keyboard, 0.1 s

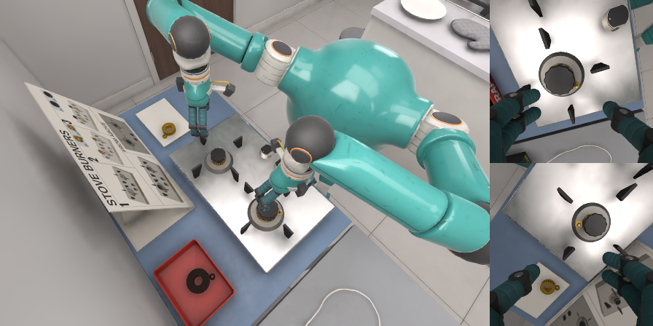R -86 533 421, 0 100 0, -7 0 -100, 72, tips 0 -45 145, 12 43 146, -12 44 147. L 110 545 212, 0 100 0, 94 0 35, 72, tips 0 45 146, 12 -43 146, -12 -43 147. Base. Camera 721, 4 88 48, 100 -4 0

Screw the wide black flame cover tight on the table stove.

L> d25 r5 q7
